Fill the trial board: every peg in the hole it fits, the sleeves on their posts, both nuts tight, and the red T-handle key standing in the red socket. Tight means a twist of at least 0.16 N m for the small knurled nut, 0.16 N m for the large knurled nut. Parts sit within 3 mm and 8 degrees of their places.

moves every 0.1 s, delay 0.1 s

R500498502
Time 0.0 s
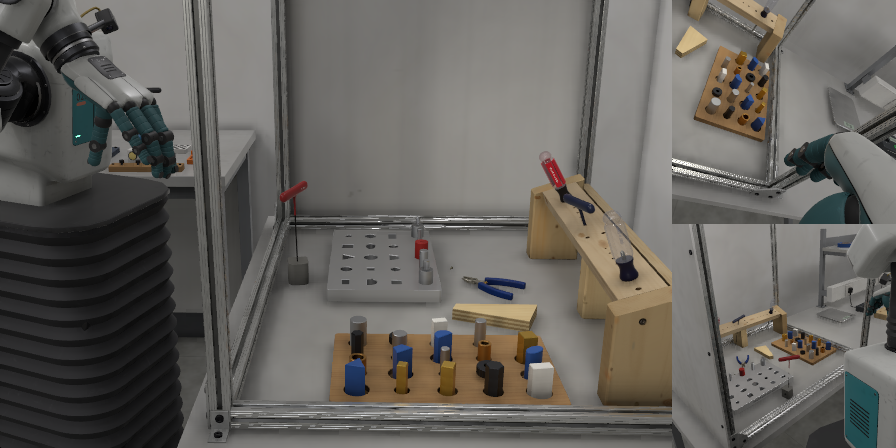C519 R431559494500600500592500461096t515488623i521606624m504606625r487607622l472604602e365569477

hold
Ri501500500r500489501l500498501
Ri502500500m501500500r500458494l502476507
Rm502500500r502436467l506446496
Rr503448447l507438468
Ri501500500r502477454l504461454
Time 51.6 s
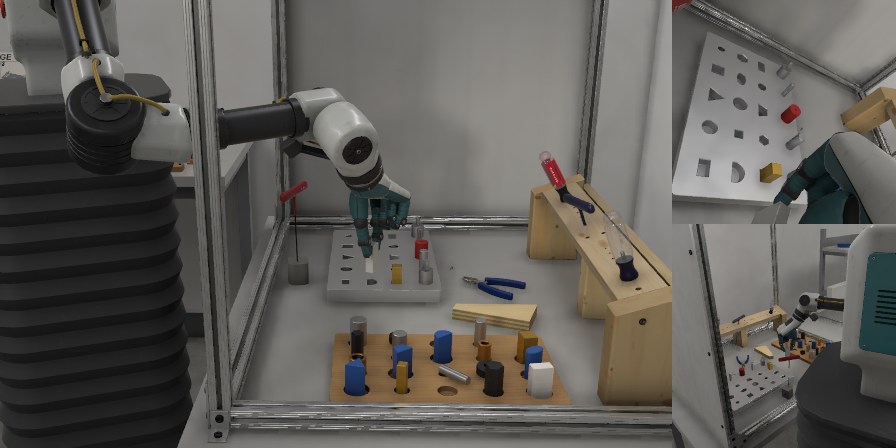C519 R510604537502600501544499590007t515531624i515560625m506545562r490542556l478542551e424548496

R485499525500482500500
R485498525500483500500
R485498524500484500500
R486499522500485501500
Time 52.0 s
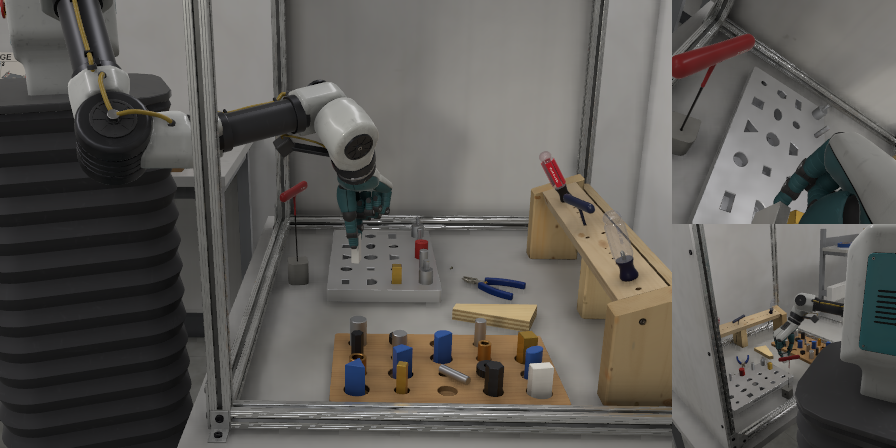C519 R504604547502600501520499598007t515531624i515560625m506545562r490542556l478542551e425554502

R489505517500488501500
R492512513500491500500
R495516507500495500500
R498515503
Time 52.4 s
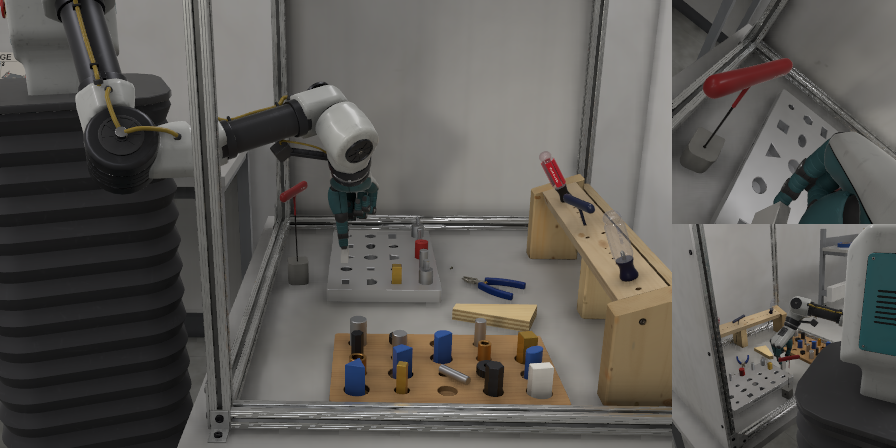C519 R501608552501600501506498600007t515531624i515560625m506545562r490542556l478542551e425560509

R500513501
R500511501
R499506501
hold
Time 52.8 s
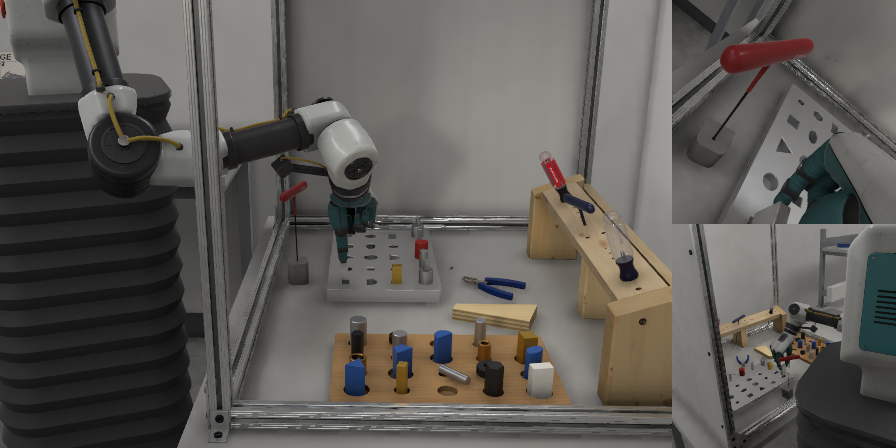C519 R501613552501600502506498600007t515531624i515560625m506545562r490542556l478542551e424562512

R499499501
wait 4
R501499501
hold
hold
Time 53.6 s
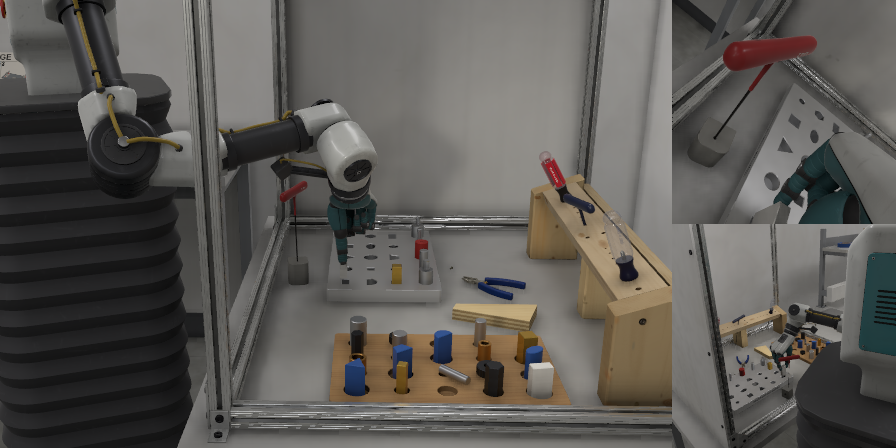C519 R501614553501600501506498600007t515531624i515560625m506545562r490542556l478542551e425562512

hold
R500500500
R501502500
R501502500500499501500
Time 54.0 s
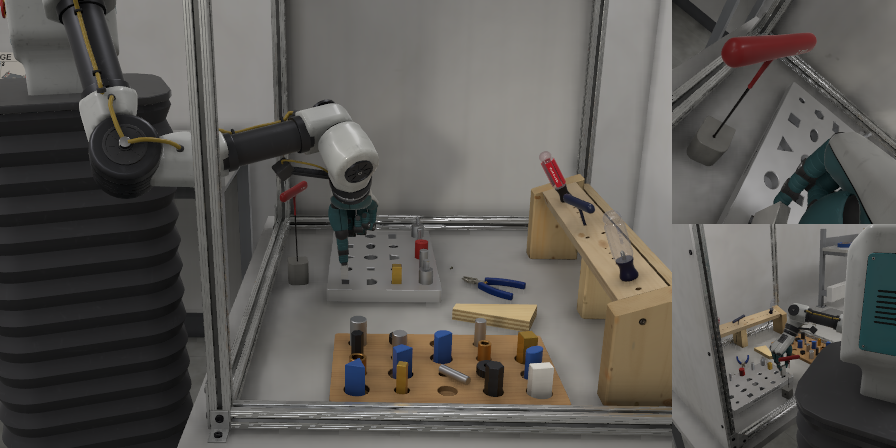C519 R501614552501600501506498600007t515531624i515560625m506545562r490542556l478542551e425562513

R501502500
R500502500
R500502501
R499503501
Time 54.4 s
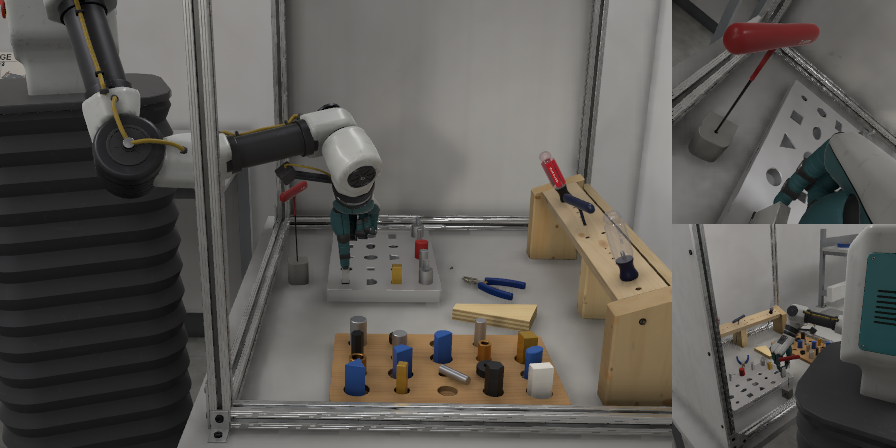C519 R502616552500600502505498600007t515531624i515560625m506545562r490542556l478542551e426562514

R500503501
R499504501
R500505501
R500506501
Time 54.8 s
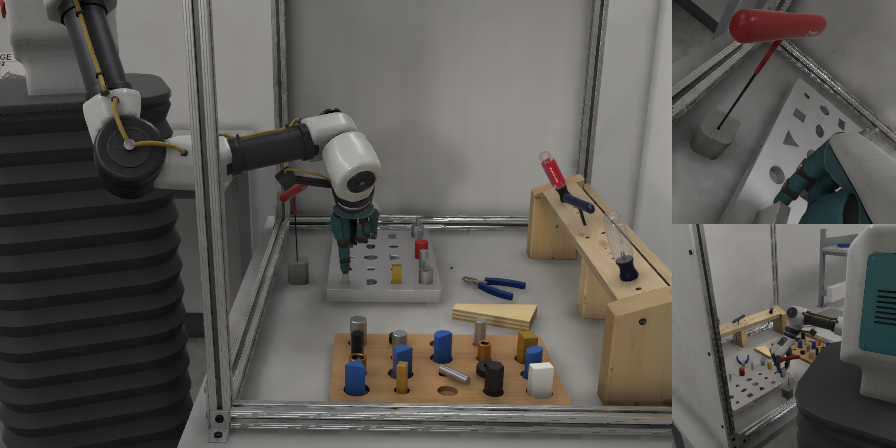C519 R502618552500600502505498600007t515531624i515560625m506545562r490542556l478542551e426563515

R500505501
hold
hold
hold
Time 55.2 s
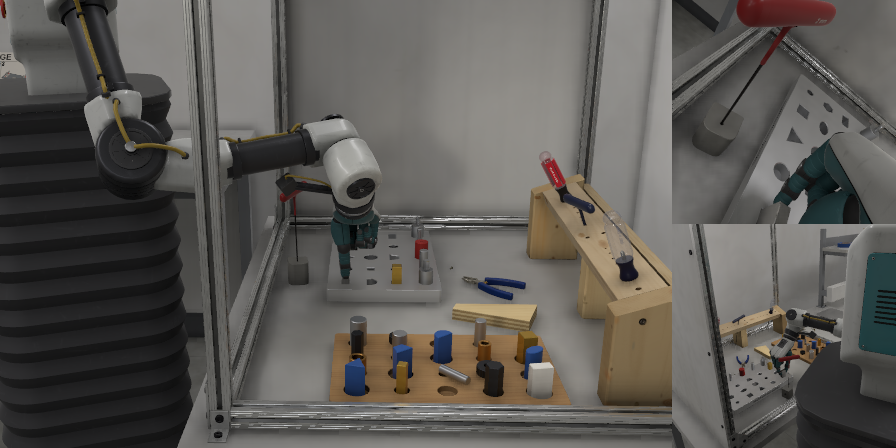C519 R502620552500600502505498600007t515531624i515560625m506545562r490542556l478542551e426564516

Rt501511497i502489496r500501500
Rt501504499i501496499r500501500
Rt500499500i500501500r500499500
Rt500497500i499503500r500499500
Rt500495500i499505500
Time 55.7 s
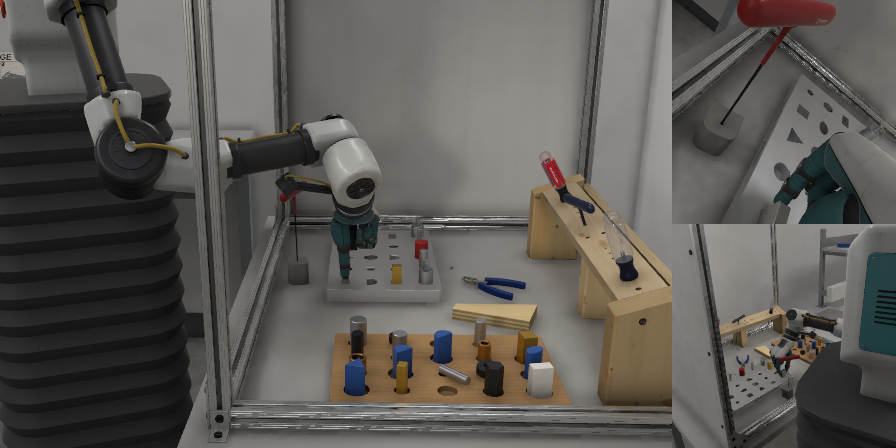C519 R502620552500600502505498600010t515529624i515562626m506545562r490542556l478542551e426564516

Rt500493500i500508500m500499505r500498503l501498502
Rt500496500i500506500m500499504r500499506l500499503
R499499501t500499500i500503500m500500506l501498506
Rm500500506r500500503
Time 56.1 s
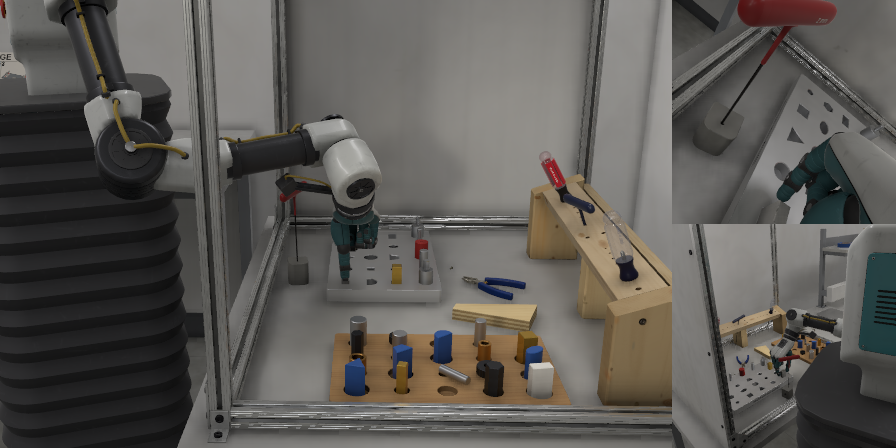C519 R502620552500600501505498600018t515524624i515570626m506544567r490541561l478540554e426564516

Ri500499500m500501504r500500502l500500503
Rm500500502r500500502l500500502
Rm500500502l500500502
Rm500500502r500500502
R500497501t500502500i500498500m500499503r500500502
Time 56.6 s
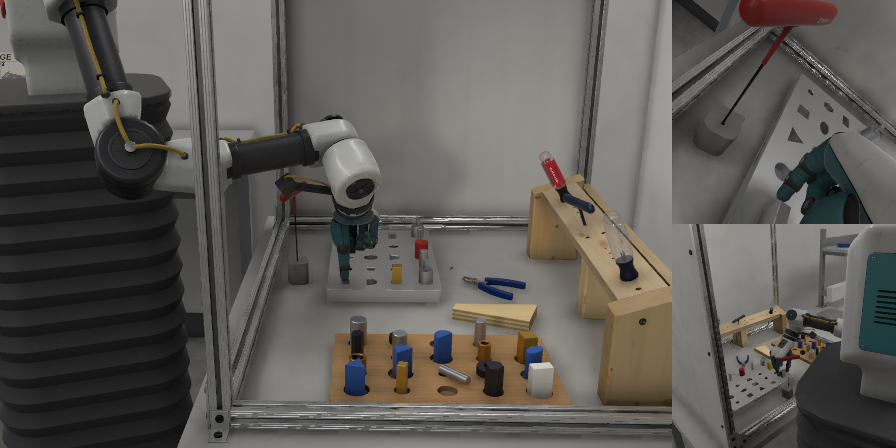C519 R502620552500600502505498600017t515525624i515569626m506544572r490541564l479540559e426564516

R500491501t500501500i500499500m500500502
R500484500
R501476498500502500500m500500501
R503473496500504500500
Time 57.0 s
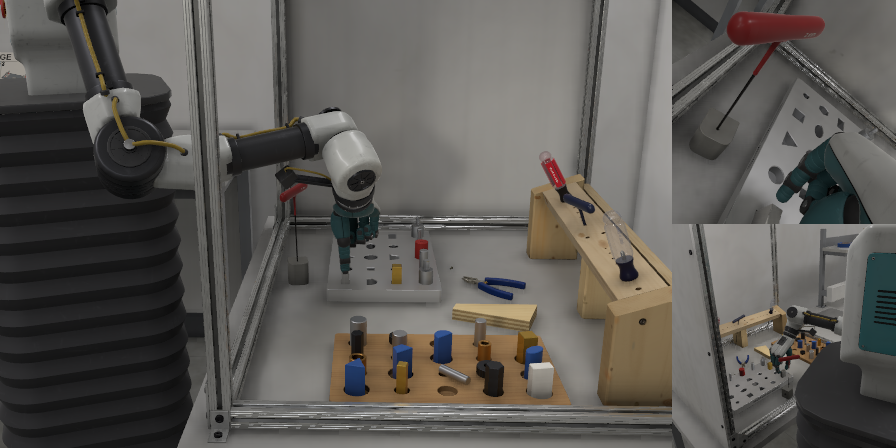C519 R502614552500600501506498600015t515526624i515568626m506544574r490541566l479540559e426562513

R506480493500508500500
R510490489500511500500
R513497485500514500500
R515499483500517500500
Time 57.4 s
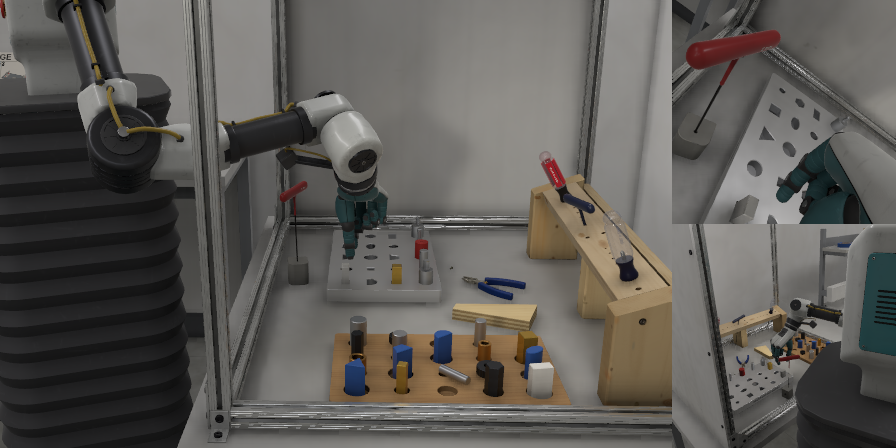C519 R506609547501600501521499598015t515526624i515568626m506544574r490541566l479540559e426557507

R516499482500518500500
R516498482499518500500
R516498482499518500500
R516499482500517500500
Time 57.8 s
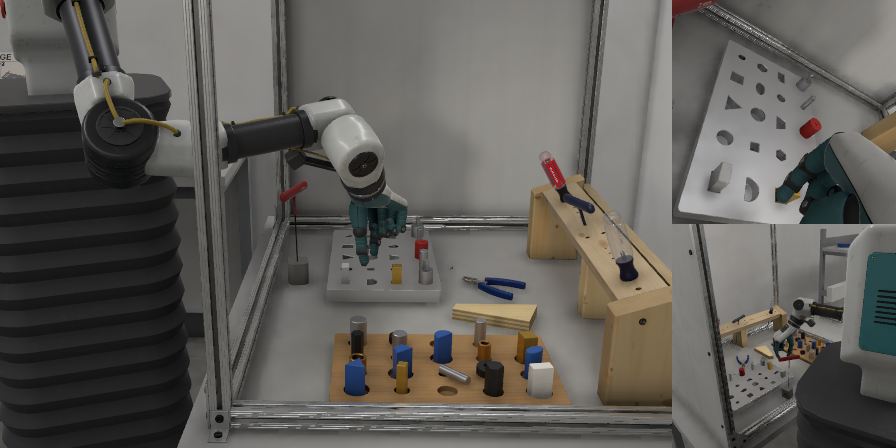C519 R513609539500600501546499589015t515526624i515568626m506544574r490541566l479540559e426555503

R516499482500517500500
R516498483500518500500
R516498483499518499500
R516499483499518499500
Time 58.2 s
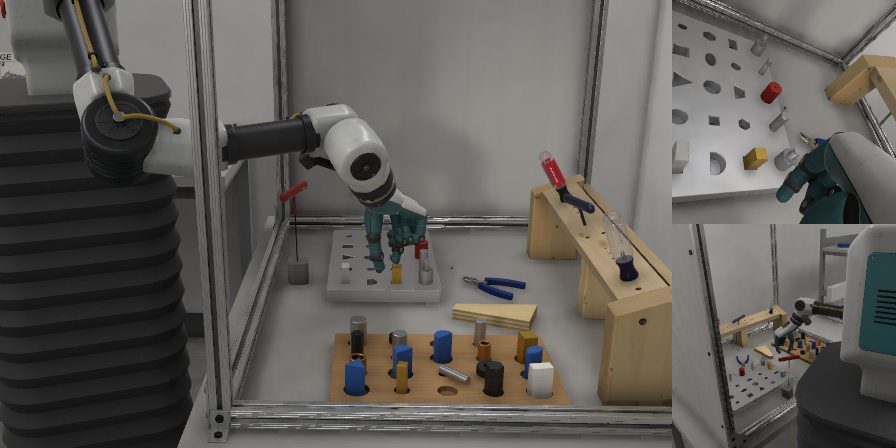C519 R520609531500600501567499574015t515526624i515568626m506544574r490541566l479540559e426553502

R516499483499518500500
R516499483500518500500
R516498483500517500500
R516499482499517500500
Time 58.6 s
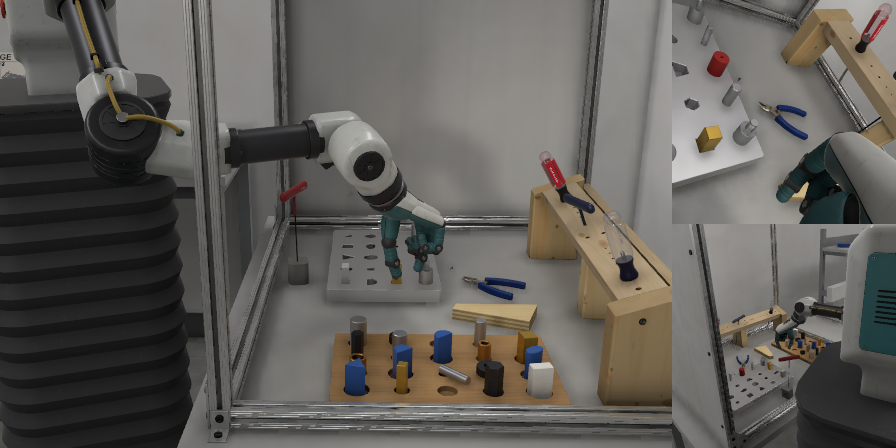C519 R527609523500600501584499555015t515526624i515568626m506544574r490541566l479540559e428554503

R516499482499518500500
R516499482499518500500
R515498482499518500500
R516497483500518499500
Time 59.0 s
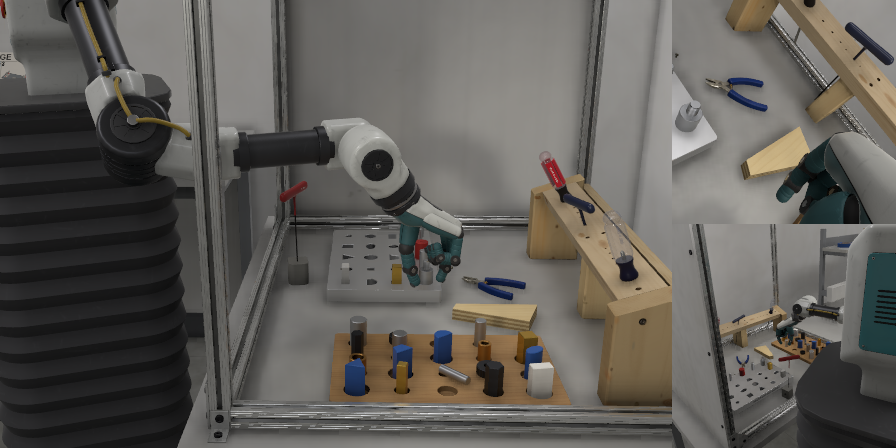C519 R534610515499600500595500531015t515526624i515568626m506544574r490541566l479540559e431555506

R516498483500518499500
R516498483499517500500
R516498482499517500500
R516498482499518500500
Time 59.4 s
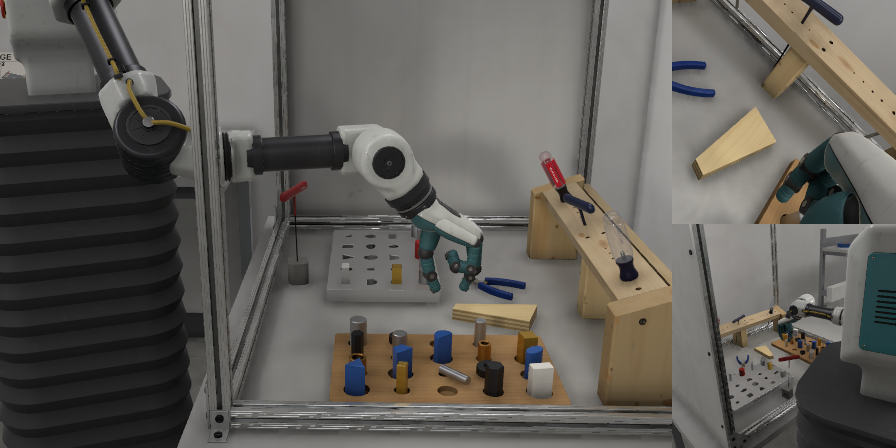C519 R541609507500600501600500506015t515526624i515568626m506544574r490541566l479540559e437555511

R515498483499518500500
R515498484499517500500
R513500486499514500500
R510503489499511500500
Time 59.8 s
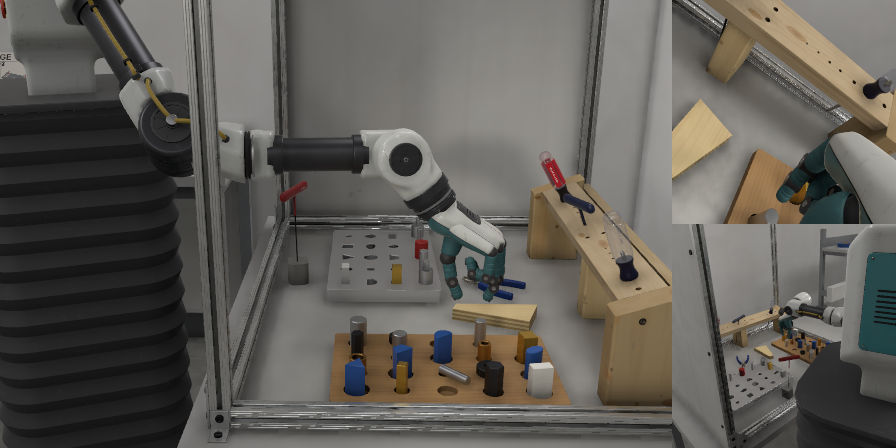C519 R547610500499600500598501481015t515526624i515568626m506544574r490541566l479540559e444555517

R505507494499507500500
R501510499
R499507500
hold
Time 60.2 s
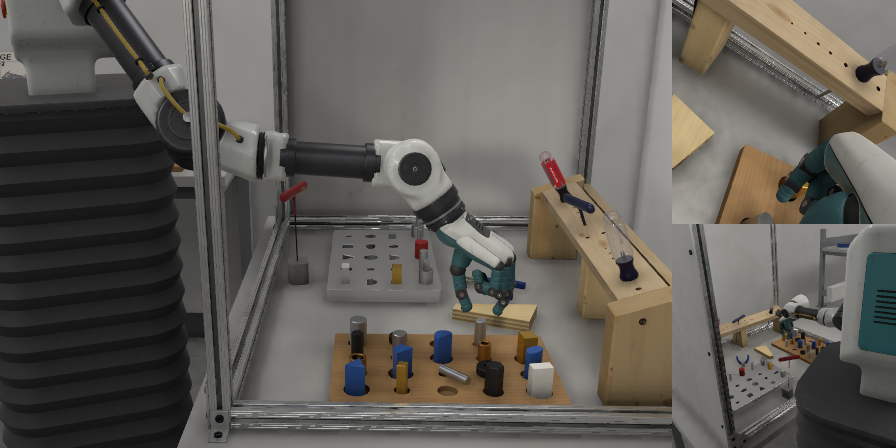C519 R549614498499600500597501475015t515526624i515568626m506544574r490541566l479540559e447554521

hold
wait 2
R498498501
R497498501
hold
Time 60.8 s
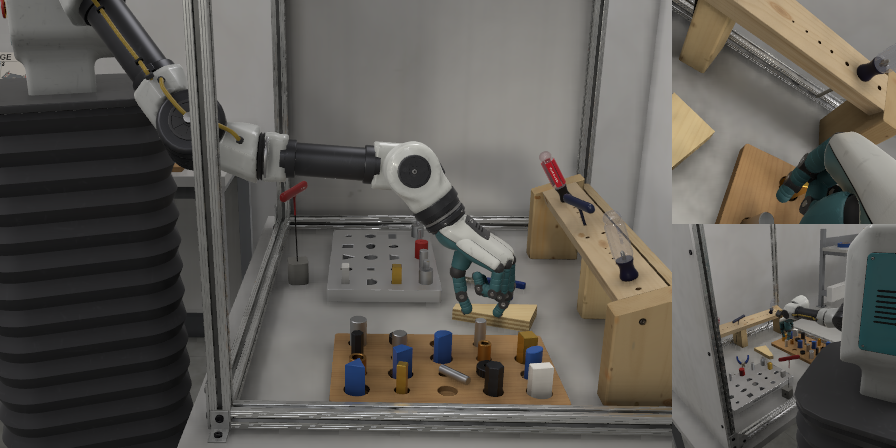C519 R549614498499600500597501475015t515526624i515568626m506544574r490541566l479540559e447554521

hold
hold
R499501502500500499500
R499506502
R499509502
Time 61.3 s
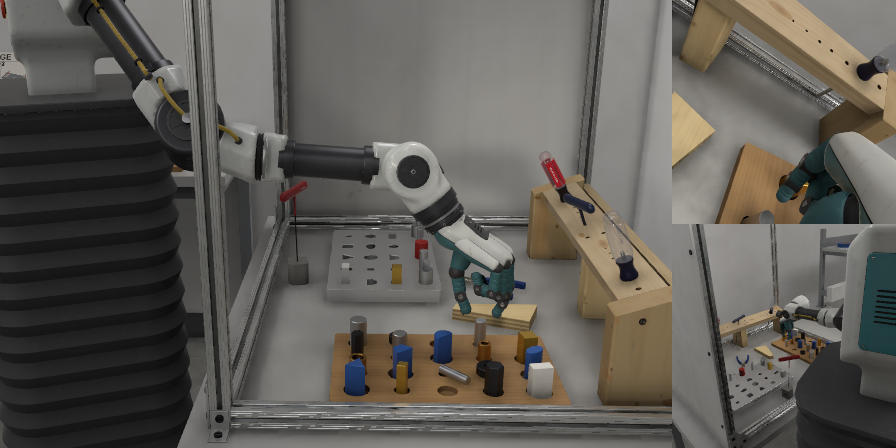C519 R549615498500600500597500475015t515526624i515568626m506544574r490541566l479540559e447555521

R500507501
R499507501
R499506501
R498503501
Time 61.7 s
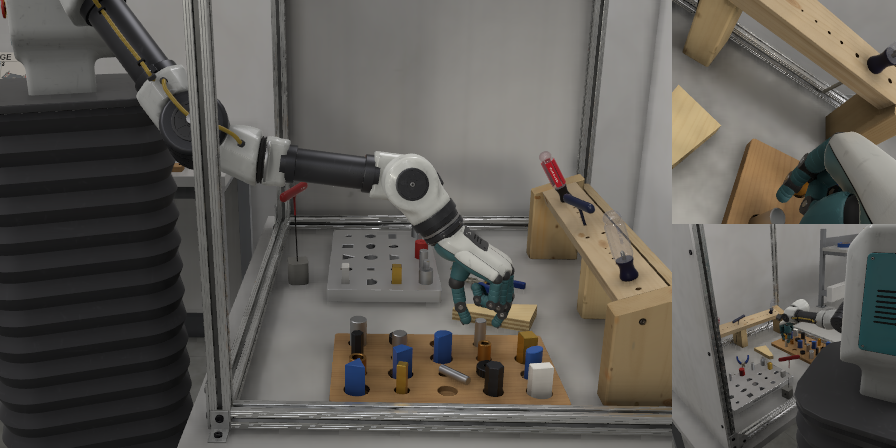C519 R549619498500600500597500475015t515526624i515568626m506544574r490541566l479540559e448555523

hold
hold
hold
R499498500
R499498499
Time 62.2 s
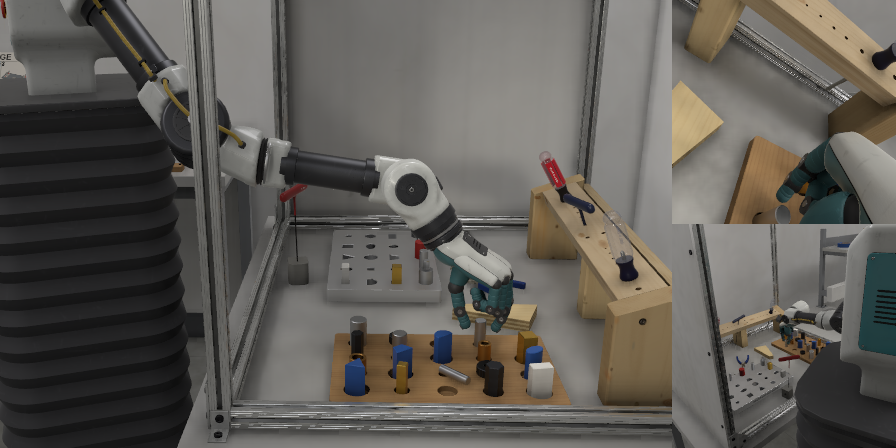C519 R549620498500600500597500475015t515526624i515568626m506544574r490541566l479540559e448555523

hold
hold
hold
Rt500505500i500494500
hold
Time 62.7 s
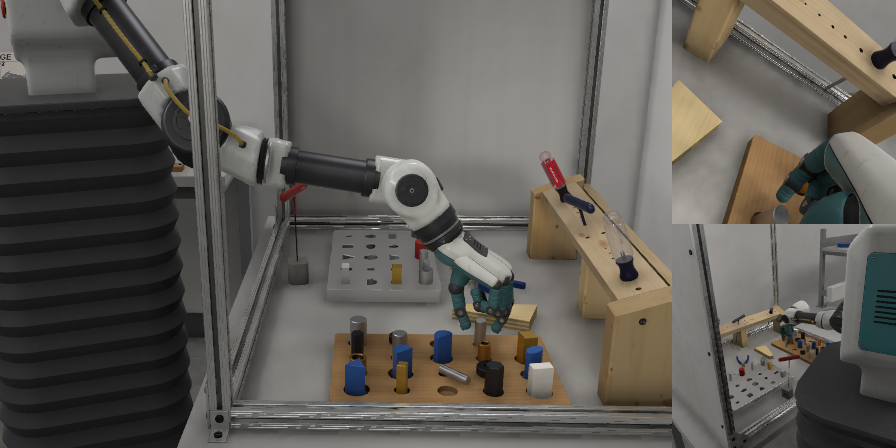C519 R549620498500600500597500475014t515526625i515567626m506544574r490541566l479540559e449555523

Rt499505500i500494500
Rt499505500i500493500
Rt500504500i501494500
Rt500505500i501493500
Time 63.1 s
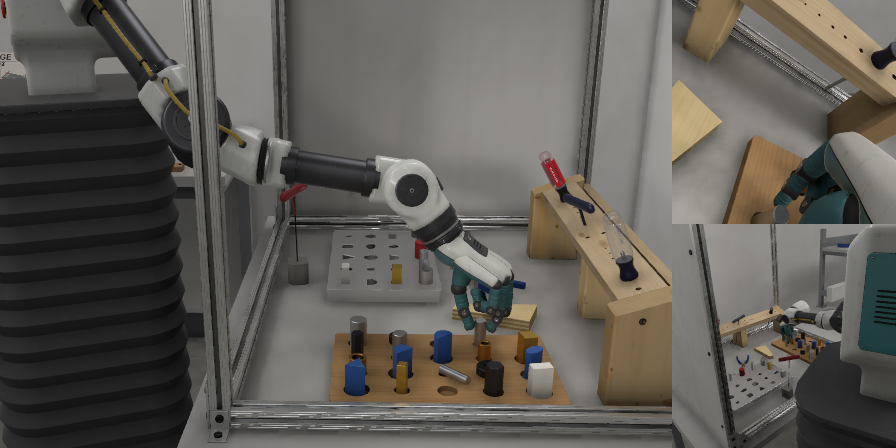C519 R549620498500600500597500475005t515532625i515560626m506544574r490541566l479540559e449555523

Rt501504499i501495498
R498498501501500500500t501509497i501491496m500500498r500500498l500500499
Rt501514495i502486494m500500497r500500497l500500497
Ri502487495
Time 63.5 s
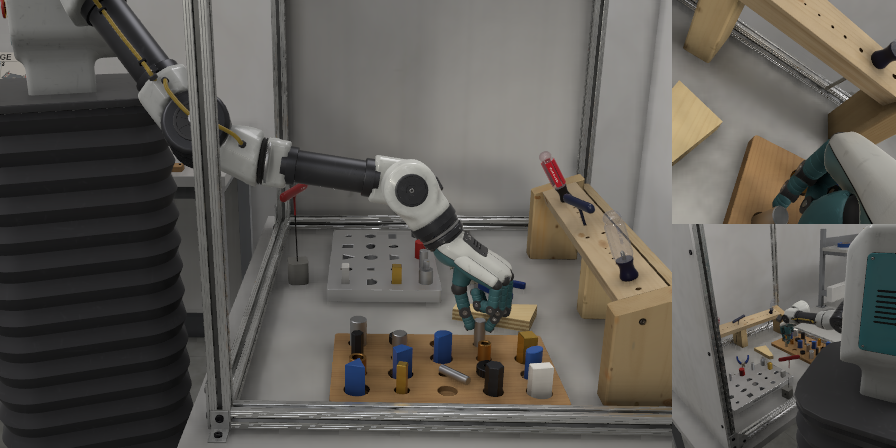C519 R549620498500600501597500475004t515533624i516558625m506544573r490541564l479540558e448555523

Ri502486496m500500497r500500497
Rm500500497r500500497l501501498
Rm500500497l501501498
Rm500500497r499500497l501501498
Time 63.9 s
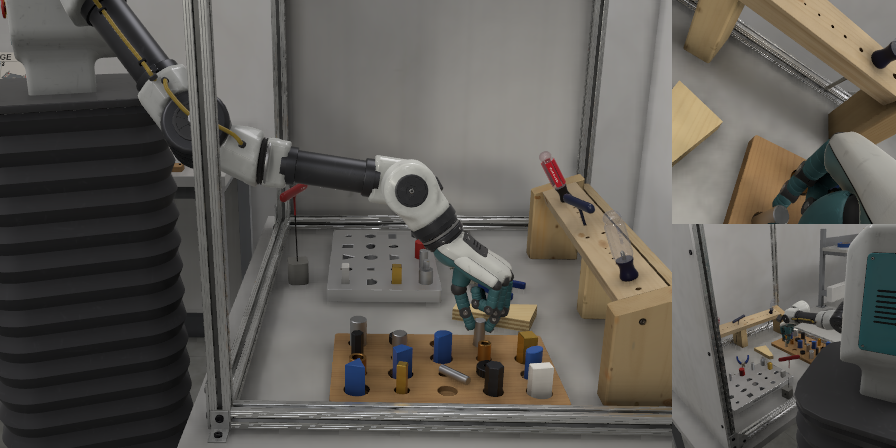C519 R549620498500600501597500475003t515533624i516558626m507544569r491541561l479540555e448555523

Rm500500497l500500498
R499495501m500500497r500501497l500500498
R499490501
R499485501m500500497r500501498l500501498
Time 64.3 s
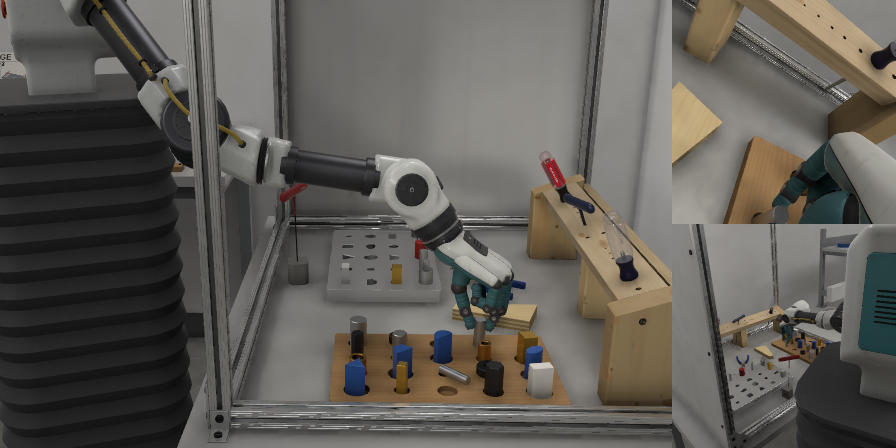C519 R549618498500600501597500475003t515533624i516558626m507544566r490541558l479541553e448555522

R498484501
R498487500
Rm500501498r500501499
hold
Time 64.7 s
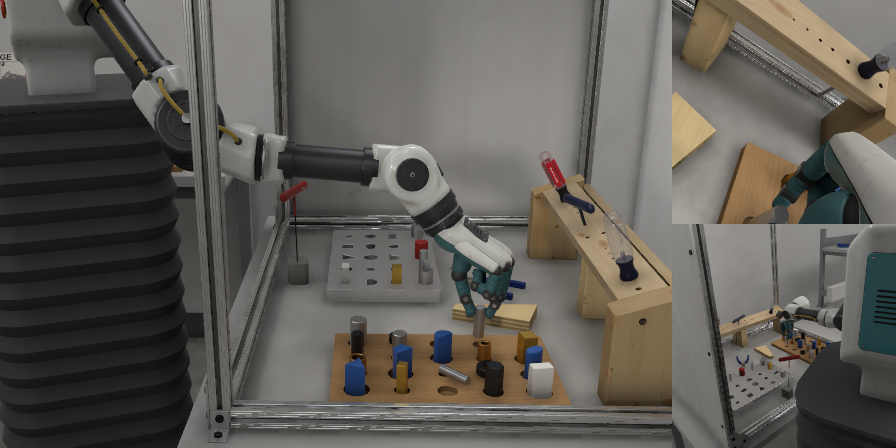C519 R549614498500600501597500475004t515533624i516558626m507545563r490542556l478542551e447555520

hold
hold
hold
R499490501
R499482501
